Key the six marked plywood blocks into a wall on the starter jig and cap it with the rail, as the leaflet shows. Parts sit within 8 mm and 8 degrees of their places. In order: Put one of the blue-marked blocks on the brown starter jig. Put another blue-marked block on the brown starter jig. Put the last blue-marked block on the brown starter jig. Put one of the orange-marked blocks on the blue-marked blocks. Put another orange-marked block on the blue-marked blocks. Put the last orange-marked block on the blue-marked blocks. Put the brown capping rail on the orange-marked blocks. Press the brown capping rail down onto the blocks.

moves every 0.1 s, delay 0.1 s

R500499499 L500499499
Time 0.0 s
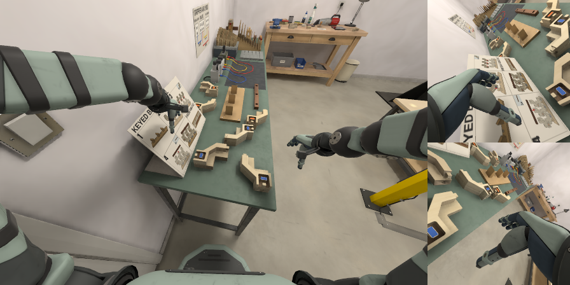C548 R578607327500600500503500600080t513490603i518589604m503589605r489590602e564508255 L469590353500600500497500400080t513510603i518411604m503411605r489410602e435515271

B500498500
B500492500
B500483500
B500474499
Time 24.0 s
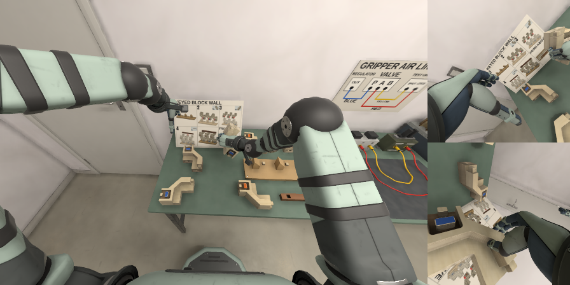C548 R520632372505547588400501505016t512524604i520551604m504555605r489551603e548547299 L469589353500600500497500400080t513510603i518411604m503411605r489410602e436514270

R506496507516500500500
R506497508516500500500
R507497508515500499500
R506497506513500500500t502535483m499486494r501495498
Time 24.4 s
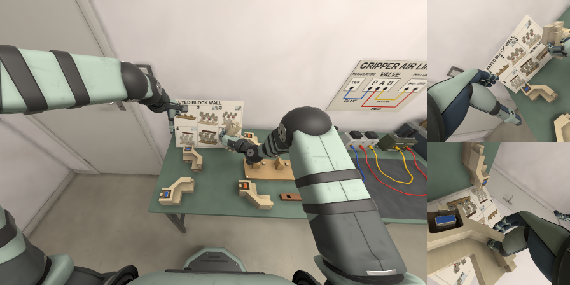C548 R523631376505527596400501505016t512524603i521551604m504555605r489551603e550555302 L469589353500600500497500400080t513510603i518411604m503411605r489410602e436514270

R505497504511501500500
R504498503509501500500
R503498502506500499500
hold
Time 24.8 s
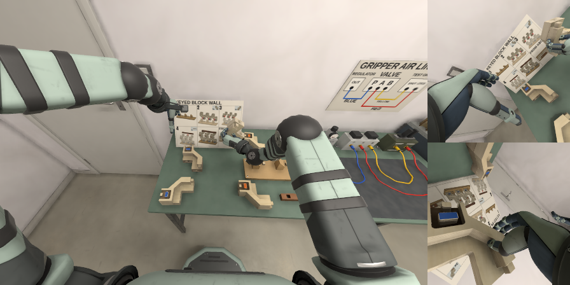C548 R525630378505515599400500505016t513524604i521551604m502555605r489550602e551561304 L469589353500600500497500400080t513510603i518411604m503411605r489410602e436514270

R500499499502500500500i496483492r501495498
hold
hold
Ri500480492
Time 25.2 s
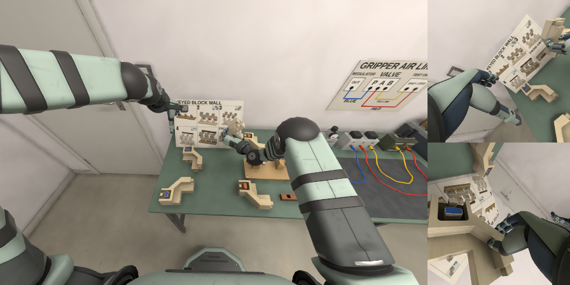C548 R525630378505513599400500506015t514525604i515553604m502554605r489549602e551562304 L469589353500600500497500400080t513510603i518411604m503411605r489410602e435514270

Rt500533483i502479491
hold
R500498499
Rt498533483i504478490r501497499
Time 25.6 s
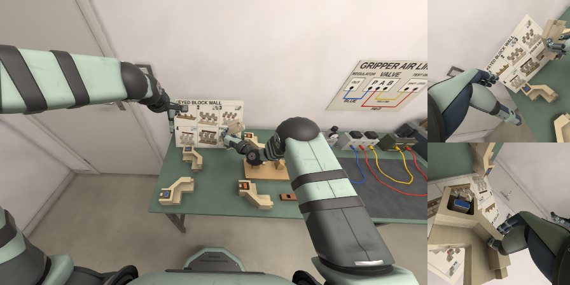C548 R525630378505513599400500506015t515526603i513553604m502553605r489549602e551561304 L469589353500600500497500400080t513510603i518411604m503411605r489410602e436514270

hold
hold
B500498500
Rt497533483i501479491m502488494 B499491500
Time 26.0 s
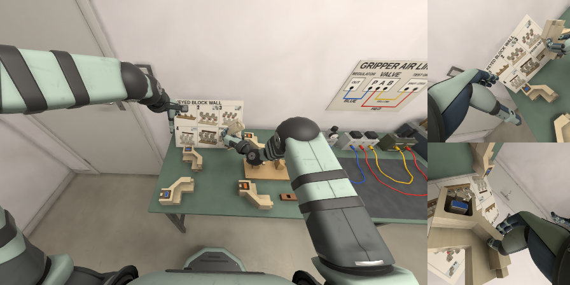C548 R525630379505513599400500505015t515525604i516553604m502553605r490549602e551561304 L469589353500600500497500400080t513510603i518411604m503411605r489410602e436514270

B499480500
B498469500
B497460500
B496451499
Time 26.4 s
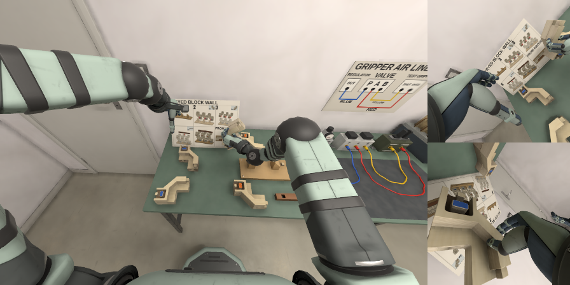C548 R526630378506513599400500506015t515525604i514553604m504553605r490549602e553562304 L470589352500600500497500400080t513510603i518411604m503411605r489410602e438514269

Rt496533483i502478490 B496444499
B496440499
Rt495533483i501479491 B496437500
Ri497483493r500495498 B496435500
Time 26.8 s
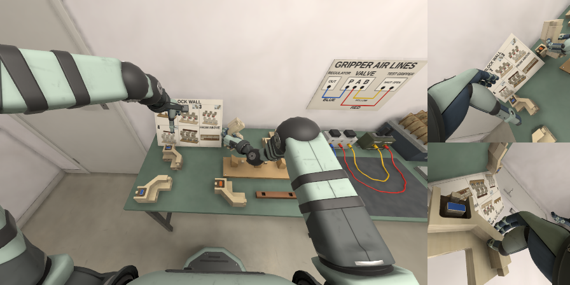C548 R525630379506513599400500506015t512524604i520551604m504553605r490551603e551561304 L469589353500600500497500400080t513510603i518411604m503411605r489410602e436514270

B495434500
Rt500534483i500482492r501493497 B495437499
Ri497484493 B495440499
B496446499
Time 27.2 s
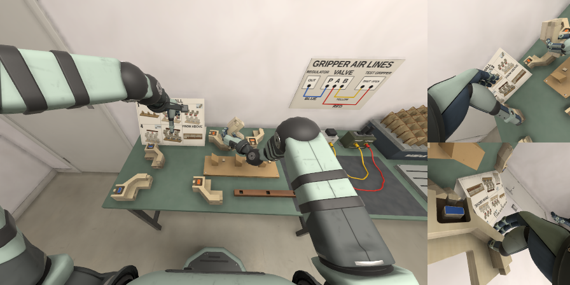C548 R524630379505513599400500505015t511525604i521551604m504554605r489551603e550561304 L468589353500600500497500400080t513510603i518411604m503411605r489410602e435514270

B497453500
B498461500
Rt501533483i499482492r501492497 B498471500
B499481499
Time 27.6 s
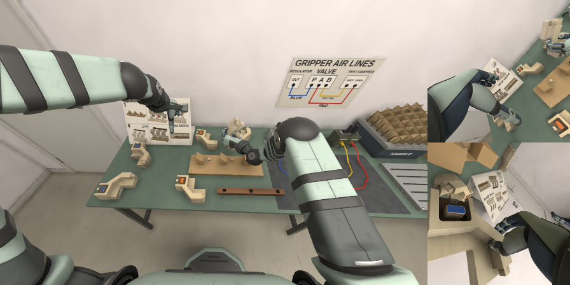C548 R524630379505513599400500505015t511525604i518551604m504554605r489551602e549561304 L468589353500600500497500400080t513510603i518411604m503411605r489410602e434514270

hold
Ri497484493r502493497
hold
hold
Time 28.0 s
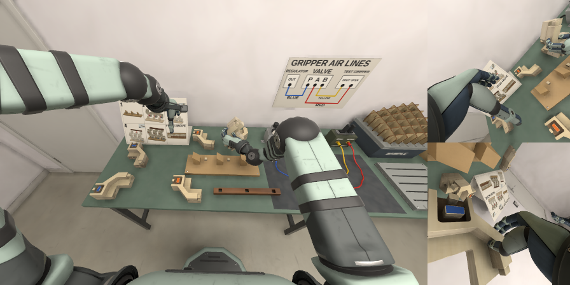C548 R524630379505513599400500505015t511524604i519551604m504554605r489551602e551561304 L468589353500600500497500400080t513510603i518411604m503411605r489410602e435514270

hold
Rt502534484i498483493
hold
hold
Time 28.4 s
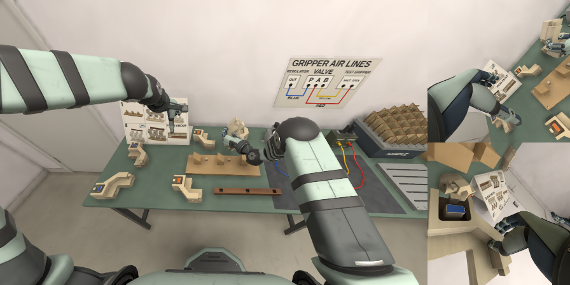C548 R525630379505513599400500506015t512525604i519551605m504553605r490550602e550561304 L468589353500600500497500400080t513510603i518411604m503411605r489410602e435514270

hold
R501499497500500498500
R504500495501500496500
R507499493501499494500
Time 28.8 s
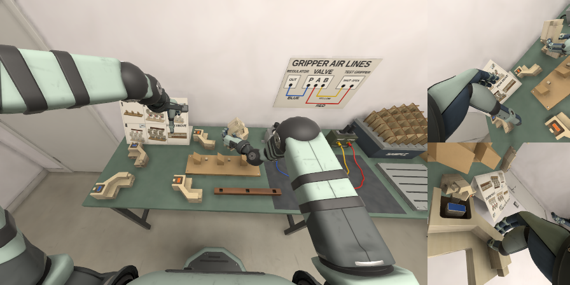C548 R525630378506513599400503505015t513525604i519552605m504553604r490550602e551561304 L469589353500600500497500400080t513510603i518411604m503411605r489410602e436514270

R508499493501499492500
R509500492501499491500
R509501490501499490500
R509501490501499489500
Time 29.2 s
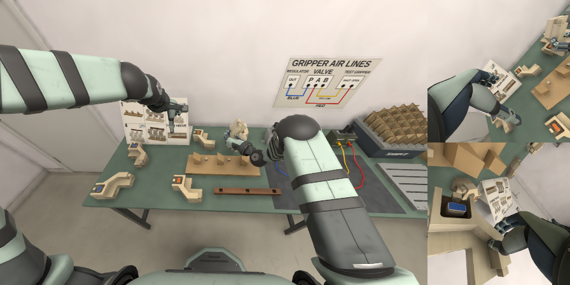C548 R529631375506512599401515504015t513525604i519552605m504553604r490550602e549559303 L469589353500600500497500400080t513510603i518411604m503411605r489410602e435514270

R509500490501499489500t501533483i498481492
R510501489500499489500
R510502488500498489500
R510503489501498490500
